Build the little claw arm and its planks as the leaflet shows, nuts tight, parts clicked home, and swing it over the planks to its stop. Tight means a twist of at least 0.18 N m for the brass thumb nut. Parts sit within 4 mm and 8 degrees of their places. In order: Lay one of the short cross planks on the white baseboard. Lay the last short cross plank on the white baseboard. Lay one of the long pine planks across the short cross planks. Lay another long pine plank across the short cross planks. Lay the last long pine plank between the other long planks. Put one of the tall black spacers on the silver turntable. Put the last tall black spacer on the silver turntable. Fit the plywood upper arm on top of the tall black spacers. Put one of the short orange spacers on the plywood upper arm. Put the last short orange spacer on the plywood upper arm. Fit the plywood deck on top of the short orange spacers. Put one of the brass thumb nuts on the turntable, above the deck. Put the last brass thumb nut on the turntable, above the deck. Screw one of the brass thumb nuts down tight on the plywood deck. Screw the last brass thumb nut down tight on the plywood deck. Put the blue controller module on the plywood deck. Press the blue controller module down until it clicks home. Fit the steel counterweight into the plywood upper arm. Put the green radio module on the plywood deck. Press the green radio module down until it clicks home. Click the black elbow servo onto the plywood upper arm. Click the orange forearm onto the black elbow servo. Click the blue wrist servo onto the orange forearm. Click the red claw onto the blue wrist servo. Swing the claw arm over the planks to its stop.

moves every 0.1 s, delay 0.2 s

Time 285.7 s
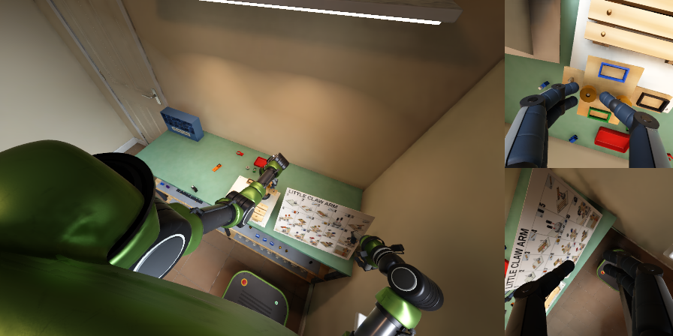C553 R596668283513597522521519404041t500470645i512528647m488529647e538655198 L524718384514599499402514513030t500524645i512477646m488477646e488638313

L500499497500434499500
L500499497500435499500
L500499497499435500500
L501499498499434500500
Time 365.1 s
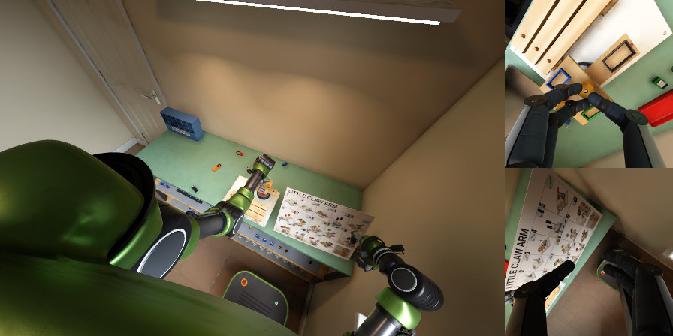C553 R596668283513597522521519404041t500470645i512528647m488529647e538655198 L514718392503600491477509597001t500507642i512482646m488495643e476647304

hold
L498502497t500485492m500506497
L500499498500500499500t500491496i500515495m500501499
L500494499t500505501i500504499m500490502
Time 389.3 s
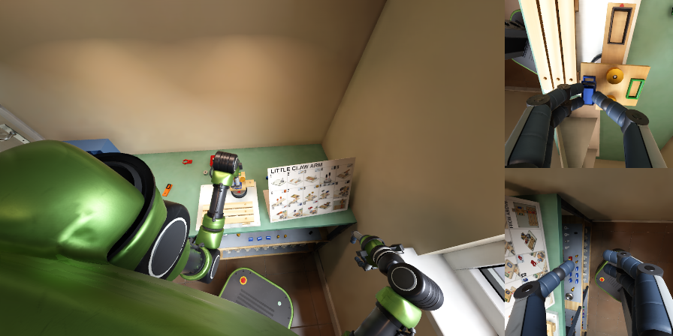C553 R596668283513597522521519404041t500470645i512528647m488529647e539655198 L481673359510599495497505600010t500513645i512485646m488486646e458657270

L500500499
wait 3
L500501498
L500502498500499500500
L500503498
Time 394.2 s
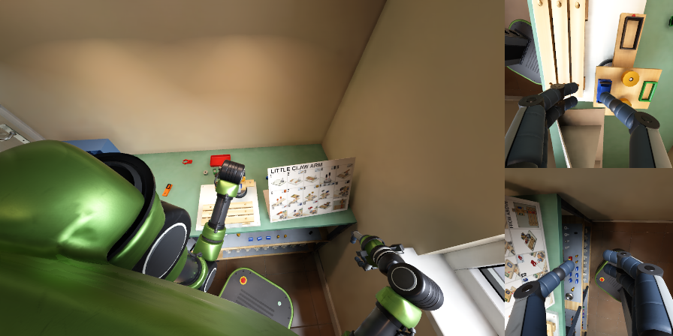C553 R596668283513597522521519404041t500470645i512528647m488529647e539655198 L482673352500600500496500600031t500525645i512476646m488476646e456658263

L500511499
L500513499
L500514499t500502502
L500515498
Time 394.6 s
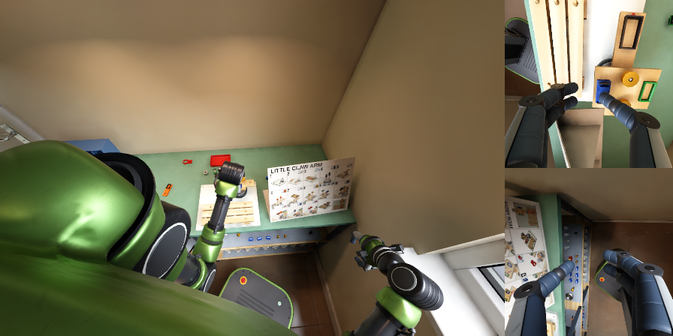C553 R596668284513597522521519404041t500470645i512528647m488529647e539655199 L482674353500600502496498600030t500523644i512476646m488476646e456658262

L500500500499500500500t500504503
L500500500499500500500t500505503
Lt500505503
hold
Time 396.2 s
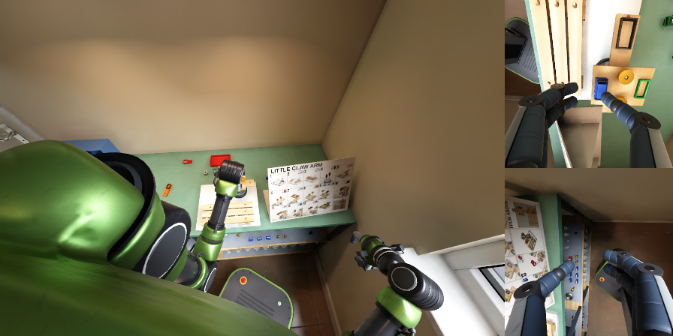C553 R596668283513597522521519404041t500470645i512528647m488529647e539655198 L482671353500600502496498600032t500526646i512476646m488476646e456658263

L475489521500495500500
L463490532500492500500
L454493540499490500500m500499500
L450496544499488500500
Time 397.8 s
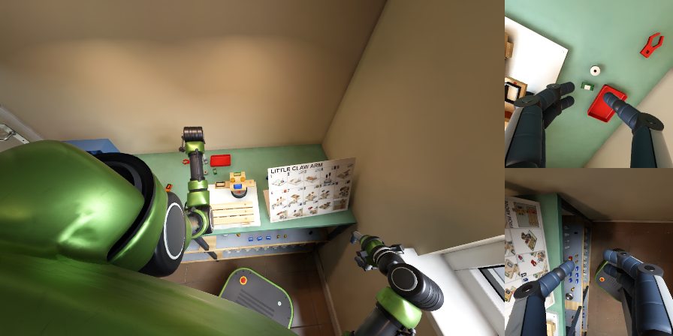C553 R596668283513597522521519404041t500470645i512528647m488529647e539655198 L429678400501600499452501588042t500530646i512471646m488471647e451649304

L500541499501494501500
L501523498
L501509499
hold
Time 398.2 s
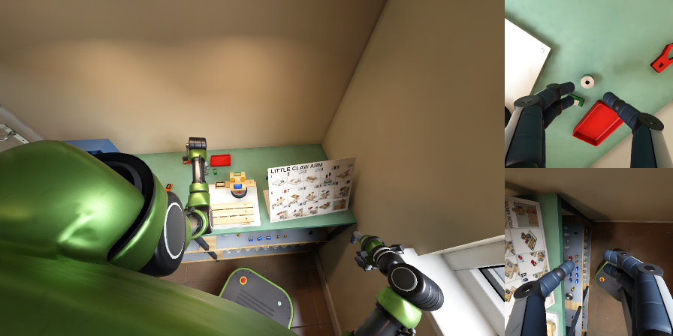C553 R596668283513597522521519404041t500470645i512528647m488529647e539655198 L427696401500600499444501583042t500530646i512471646m488471647e451650302

L501500499
hold
L501503499
L501512499
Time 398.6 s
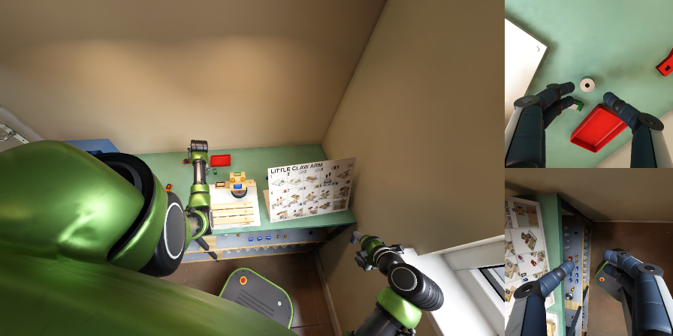C553 R596668283513597522521519404041t500470645i512528647m488529647e539655198 L427697401500600500443500582042t500530646i512471646m488471647e451650302

L501520499
L501523498
L501520499
L501516499
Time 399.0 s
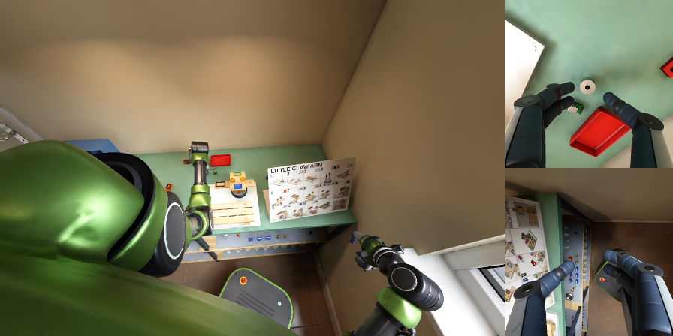C553 R596668283513597522521519404041t500470645i512528647m488529647e539655198 L428702401500600500443500582042t500530646i512471646m488471647e451650302

L500512499
hold
hold
hold
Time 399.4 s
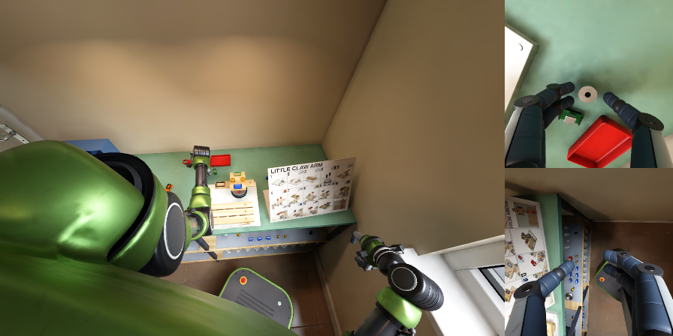C553 R596668283513597522521519404041t500470645i512528647m488529647e539655198 L428708401500600500443500582042t500530646i512471646m488471647e451650302

Lt500495500i500504500m500505500
hold
Lt500495500i500504500m500505500
Lt500495500i500504500m500505500
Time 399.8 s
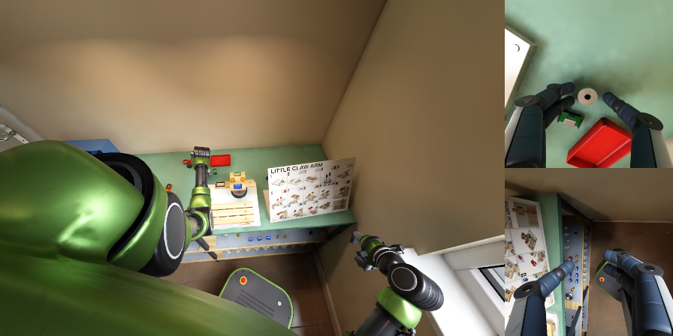C553 R596668283513597522521519404041t500470645i512528647m488529647e539655198 L428708401500600500443500582036t500527646i512474646m488474647e451650302

Lt500495500i500504500m500505500
Lt500495500i500504500m500505500
Lt500495500i500504500m500505500
Lt500495500i500504500m500505500
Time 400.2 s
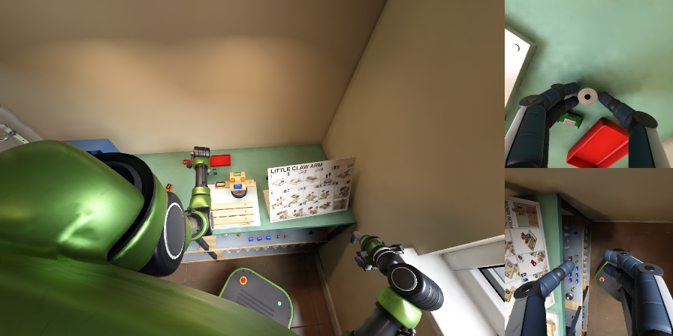C553 R596668283513597522521519404041t500470645i512528647m488529647e539655198 L428708401500600500443500582026t500522645i512477646m488479647e451650301

Lt500495500i500504500m500505500
Lt500499500i500500501m500501500
Lt500496498i500502499m500503499
Lt500493497i500505498m500505498
Lt500491496i500507497m500507497
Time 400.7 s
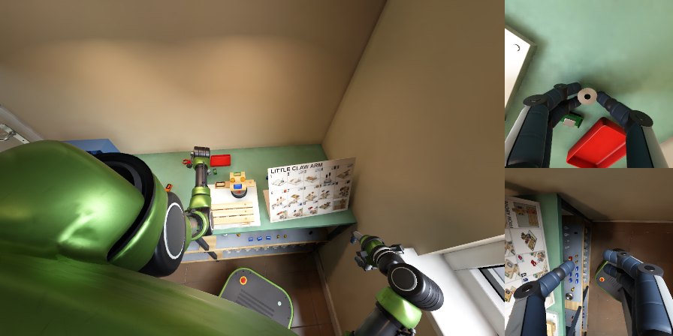C553 R596668283513597522521519404041t500470645i512528647m488529647e539655198 L428708401500600500443500582020t500519646i512480647m488482647e451650302

hold
Li500507498
hold
hold
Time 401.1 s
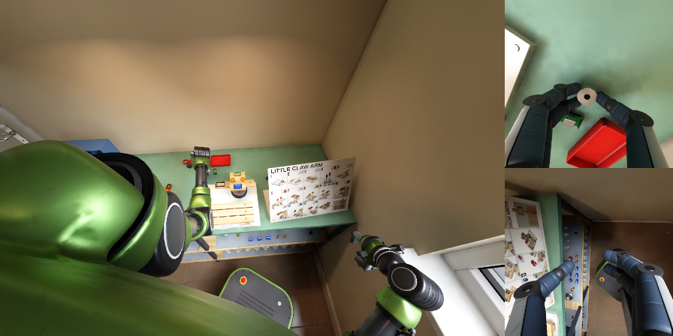C553 R596668283513597522521519404041t500470645i512528647m488529647e539655198 L428708401500600500443500582018t500517645i512480646m488483646e451650301

hold
hold
L501498499
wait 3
L501483499500501500500
L501467499
L500449499500503500500
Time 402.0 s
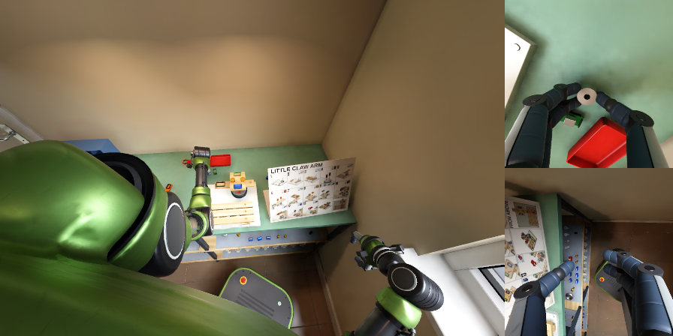C553 R596668283513597522521519404041t500470645i512528647m488529647e539655198 L428708401500600500443500582018t500517645i512480646m488483646e451650301

L500440498500503500500
L501434498500504500500
L505434497500504500500
L515439493499505500500
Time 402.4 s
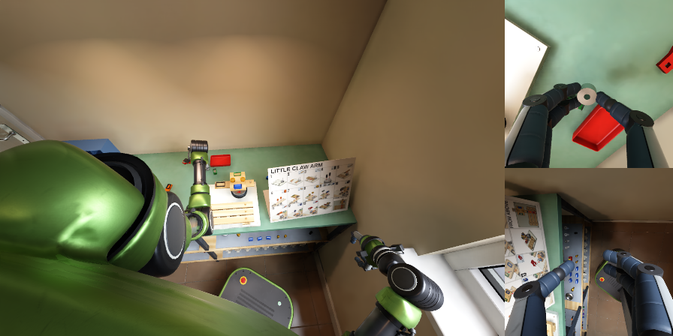C553 R596668283513597522521519404041t500470645i512528647m488529647e539655198 L428694401500600500445500584018t500517645i512480646m488483646e451650302

L527446487499505500500
L541458480499505500500
L550470476499504500500
L557482473499504500500
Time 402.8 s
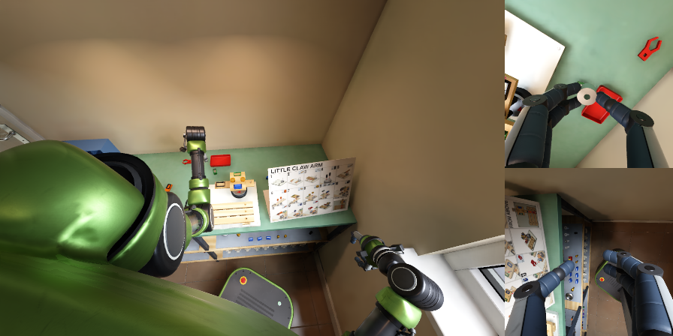C553 R596668283513597522521519404041t500470645i512528647m488529647e539655198 L434671399500600500450500587018t500517645i512480646m488483646e453649304

L559491471499504500500
L560496471499505500500
L560499471499505500500
L560499472499505499500
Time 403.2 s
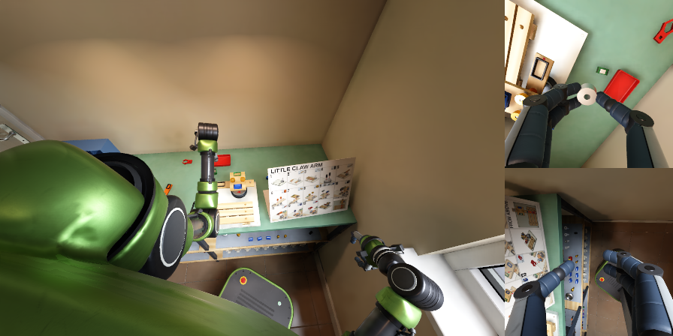C553 R596668283513597522521519404041t500470645i512528647m488529647e539655198 L453665390499600500455500589018t500517645i512480646m488483646e459652298

L560499471499504499500
L560499472499504499500
L559501472499504500500
L559506472499505500500
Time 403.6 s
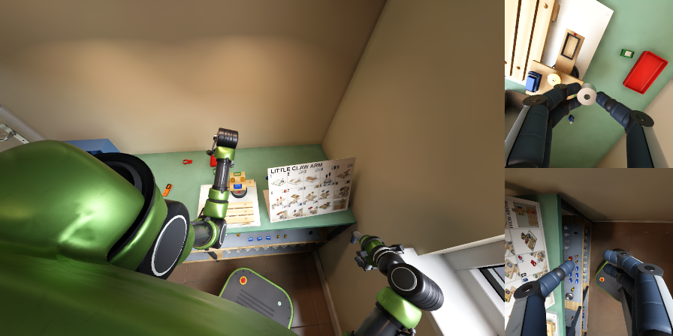C553 R596668283513597522521519404041t500470645i512528647m488529647e539655198 L473665381499600499460501592018t500517645i512480646m488483646e464653292

L555512473499505500500
L541520479
L525524487500502499500
L510520494
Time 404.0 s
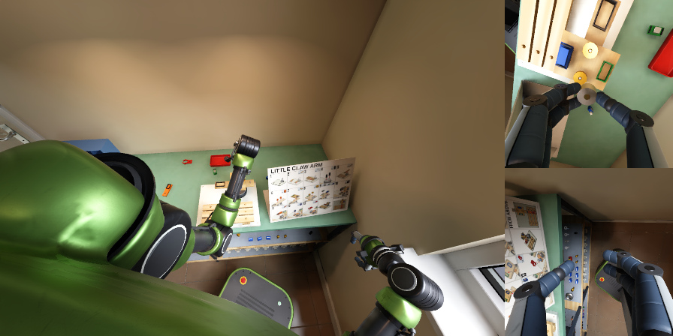C553 R596668283513597522521519404041t500470645i512528647m488529647e539655198 L493667372498600498465501594018t500517645i512480646m488483646e468654288

L503510498500501499500
hold
hold
Lt500493499i500508498m500507498
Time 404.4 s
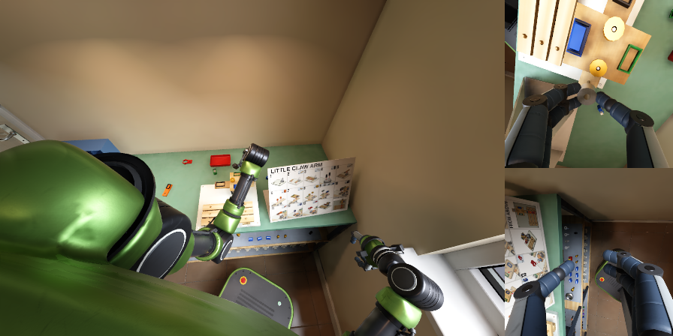C553 R596668283513597522521519404041t500470645i512528647m488529647e539655198 L498674370499600498466501594018t500517645i512480646m488483646e468655285

L499500499
L499506500500500499500
L498513500499500499500
L498515500
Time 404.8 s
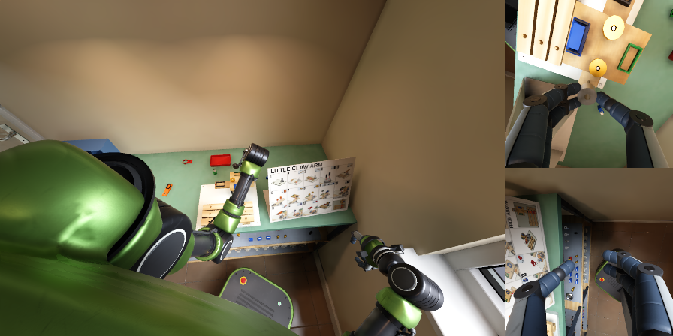C553 R596668283513597522521519404041t500470645i512528647m488529647e539655198 L497674370499600498467501594018t500518646i512481646m488484646e467655285

L498512500
hold
L500502499
hold
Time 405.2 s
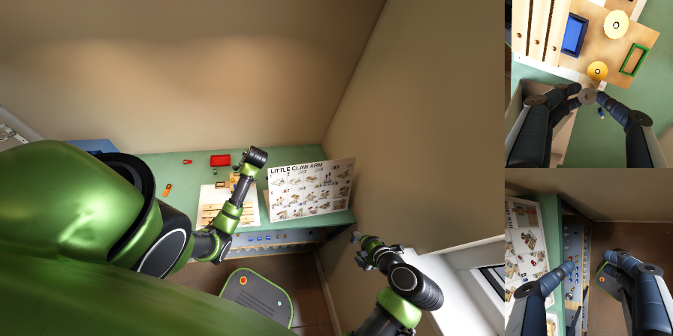C553 R596668283513597522521519404041t500470645i512528647m488529647e539655198 L497679370500600497467503594018t500518646i512481646m488484646e467655284

hold
hold
L500499499501500500500
L500500498503500500500
L501501497504500501500
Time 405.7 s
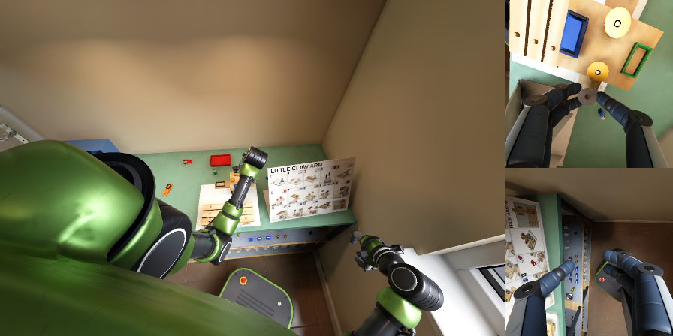C553 R596668283513597522521519404041t500470645i512528647m488529647e539655198 L497679370500600497467503594018t500518646i512481646m488484646e466655284

L500502497504500501500
L500503498502500501500
L500504499
L500505499
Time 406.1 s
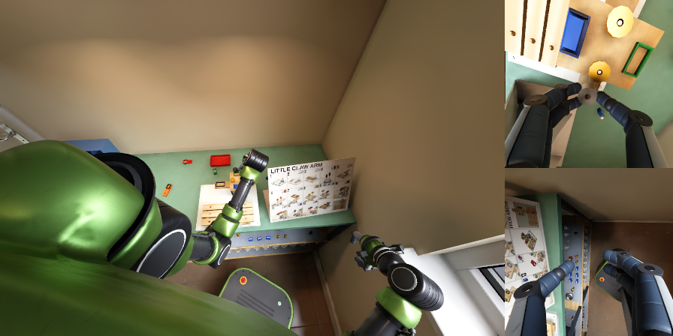C553 R596668283513597522521519404041t500470645i512528647m488529647e539655198 L497680370499600501467498594018t500518646i512481646m488484646e466656282

L500506499t500491496m500506498
L499506499
L499505499
L499505499
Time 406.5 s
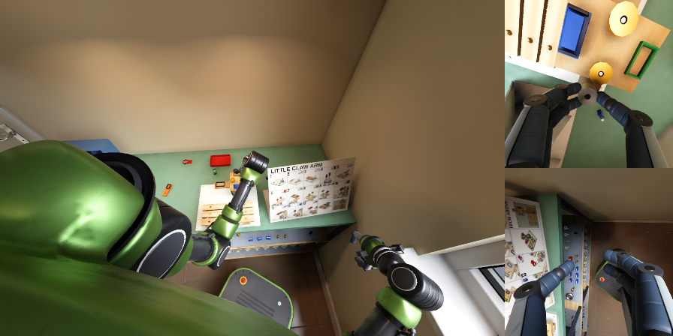C553 R596668283513597522521519404041t500470645i512528647m488529647e539655198 L498682370499600501467498594018t500518645i512481646m488484646e465656281

L500505499
L500505499
L500504499
hold
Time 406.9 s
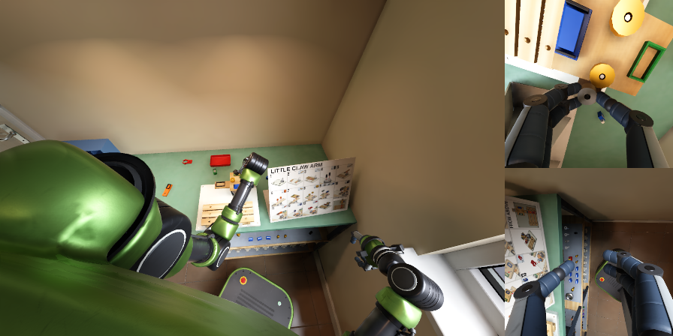C553 R596668283513597522521519404041t500470645i512528647m488529647e539655198 L498684370499600501467498594018t500517645i512481646m488484646e465656280

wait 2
L499500499t500496499i500504499m500503499
L499497499t500501500i500500501m500500501
L499485499500497500500t500502500i500498500m500498500
L498472500500493499500t500502500i500497500m500497500
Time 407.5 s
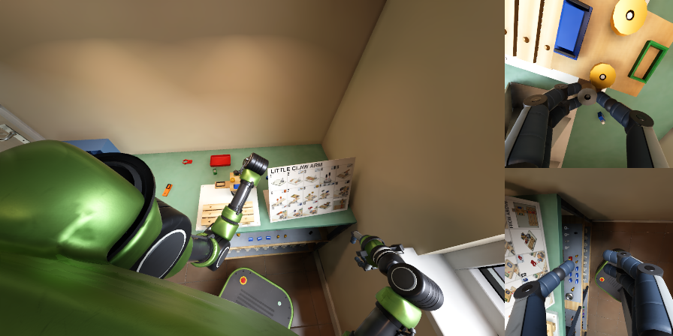C553 R596668283513597522521519404041t500470645i512528647m488529647e539655198 L497684370499600501467498594019t500518645i512481647m488483646e465656280

L491461505501487499500t500503499i500496499m500496499
L482459510500482499500t500508500i500493500m500492500
L472465516500478500500i500495500m500492500
L464474520500477500500
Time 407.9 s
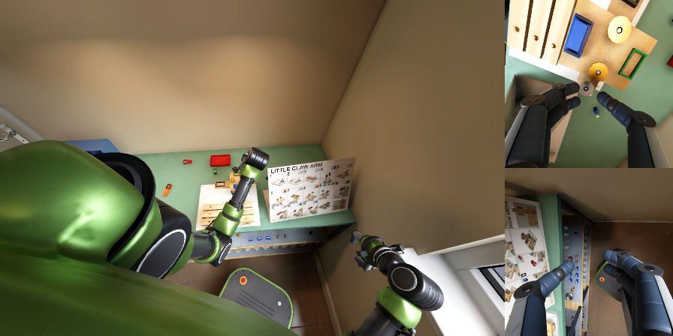C553 R596668283513597522521519404041t500470645i512528647m488529647e539655198 L495673371500600502455498589027t500522645i512476646m488479646e467655285

L459483523500476500500
L457489525500477500500
L456493526500477500500t500501500
L456497526500477500500
